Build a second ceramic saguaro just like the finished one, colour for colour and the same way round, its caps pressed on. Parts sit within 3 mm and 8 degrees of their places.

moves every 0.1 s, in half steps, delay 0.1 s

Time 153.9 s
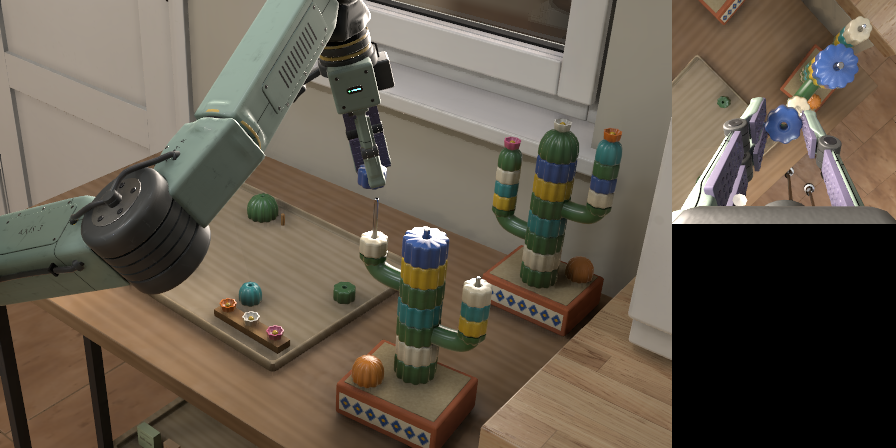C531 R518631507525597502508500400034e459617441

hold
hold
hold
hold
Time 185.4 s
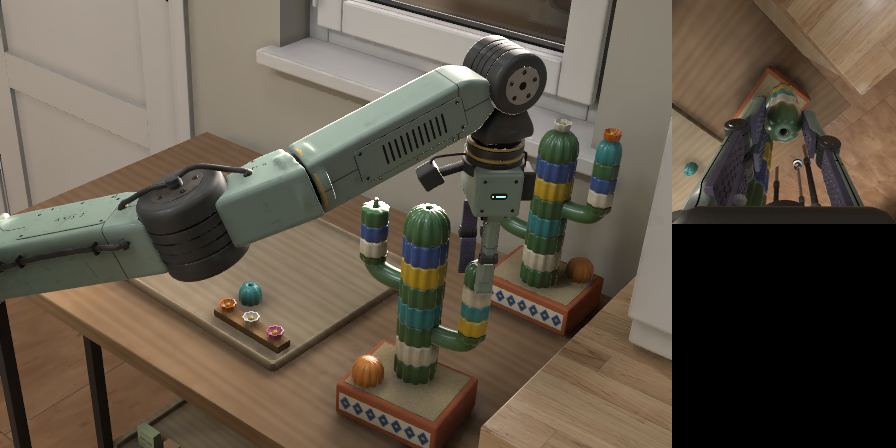C531 R548653484500600500506500400033e468623456

hold
R500504497500500500515
hold
hold
hold
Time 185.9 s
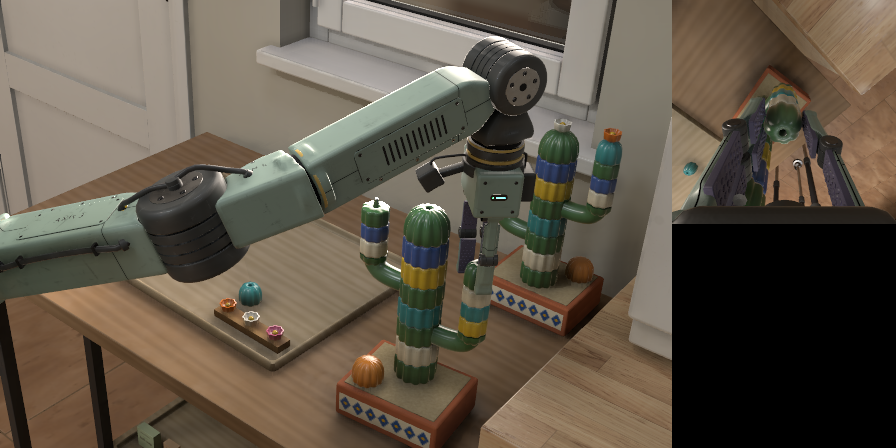C531 R548654484500600500506500400042e468624456

hold
hold
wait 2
R500478503
R499454507
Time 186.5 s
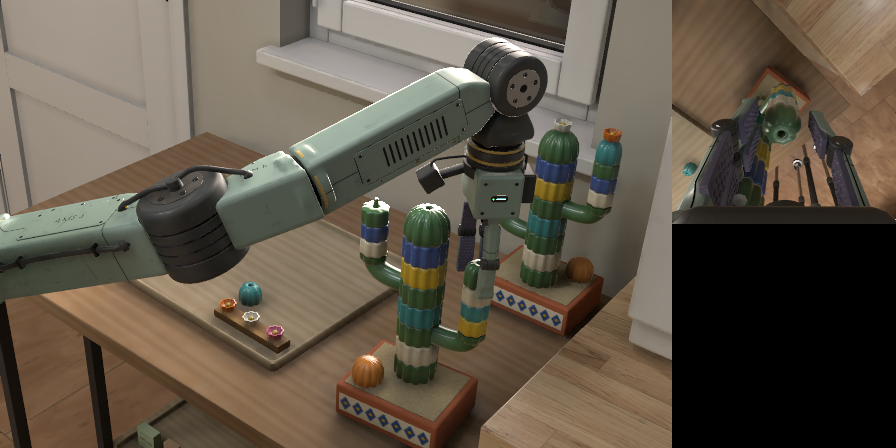C531 R548654484500600500506500400049e468623457

R497432516500502497500
R496424526
R492436541500502494500
R487456559
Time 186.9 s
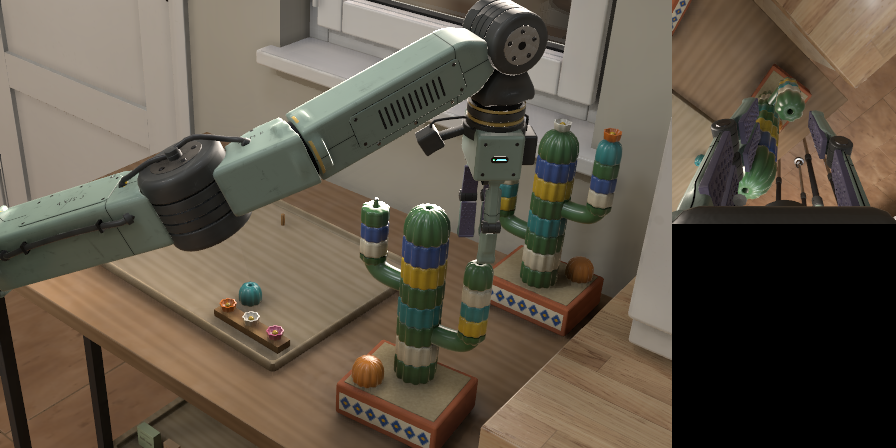C531 R547639488501600500505500400049e468615467

R484482574500502494500
R481506590500502494500
R481526596500502494500
R480540597501502496500
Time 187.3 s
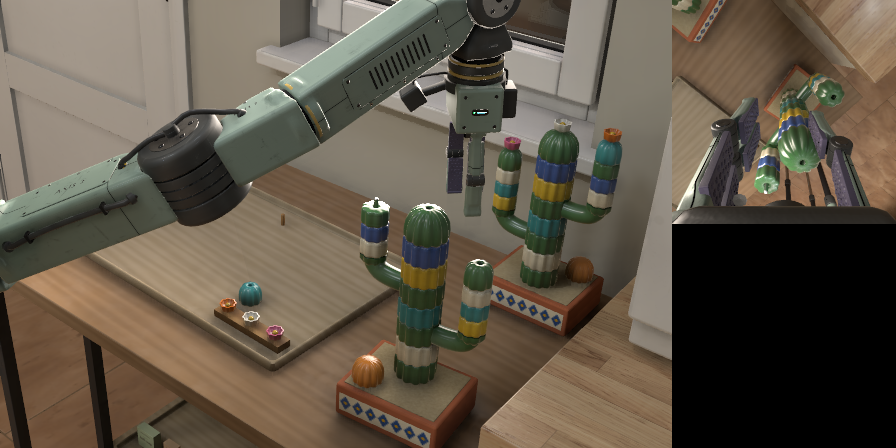C531 R544637505506600500504499400049e468615469

R475550596501502496500
R471554592503504494500
R465554587503504494500
R456558582501502496500
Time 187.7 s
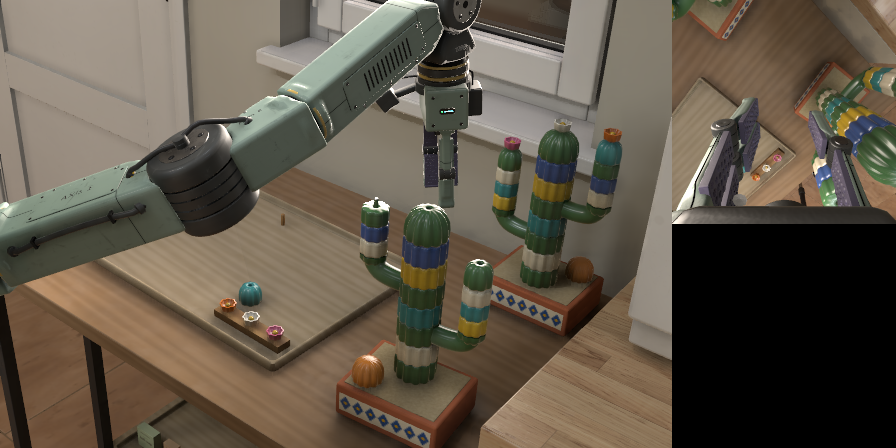C531 R538647526510600500501500400049e470619469

R447560574500502494500e502516489
R437560564501502493500e500512482
R428560553503502494500
R422560545501502496500
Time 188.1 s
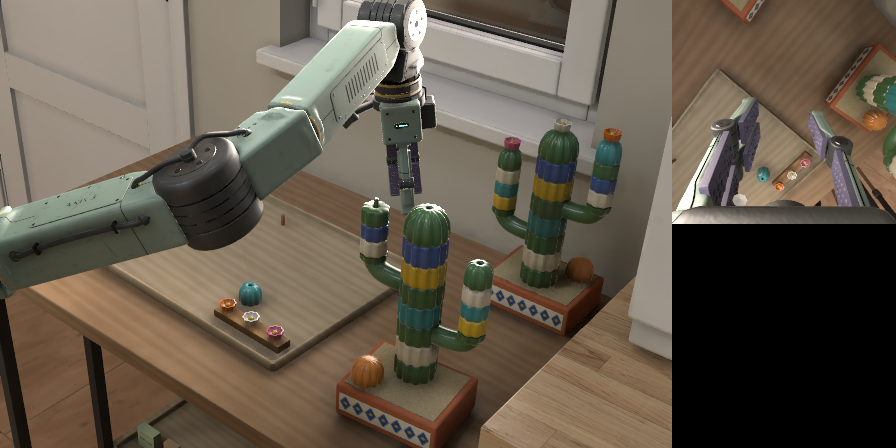C531 R528659540515599499500499400049e470622468

R418558534501502496500
R409558526501502496500
R407554516501502496500
R404552511500502497500
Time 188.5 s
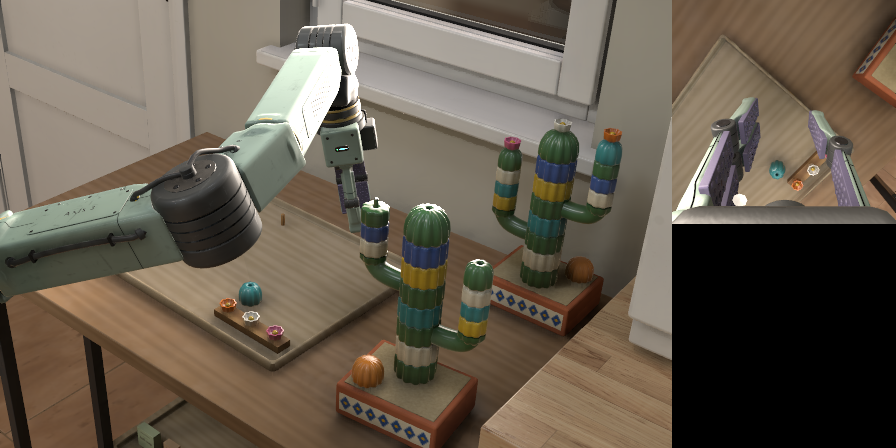C531 R507673548520598499498500400049e470624462

R404552508500502497500
R404554508501502496500
R407554508500502494500
R411554509498502496500
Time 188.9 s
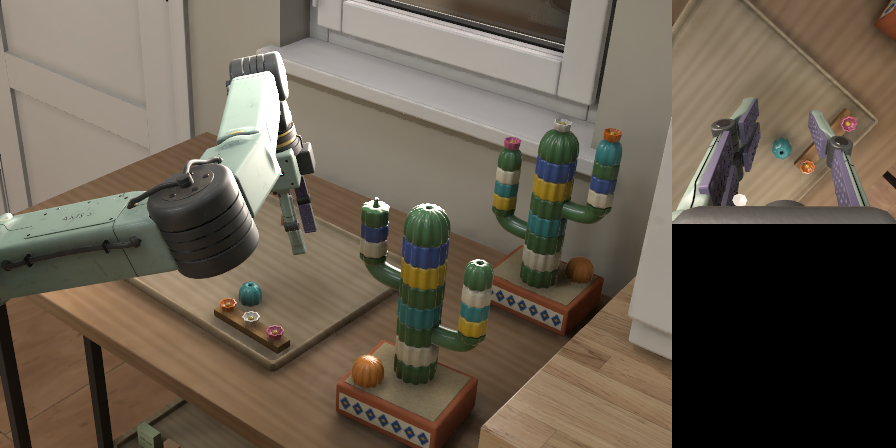C531 R489683550523597499496500400049e470625460

R431546505499502499500
R451538504501502499500
R475522501
hold
